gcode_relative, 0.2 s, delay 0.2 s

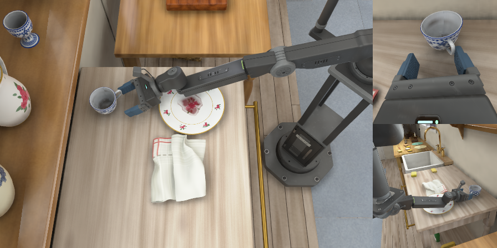R 653 -484 35, 86 -41 -31, -43 -90 0, 79. Camera 862 46 1039, -27 -30 -92, -72 70 -2

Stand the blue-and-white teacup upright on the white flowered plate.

G91 G1 X-0.2 Y-1.1 Z0.1 A0.0 B0.0 C-1.0 S63.2
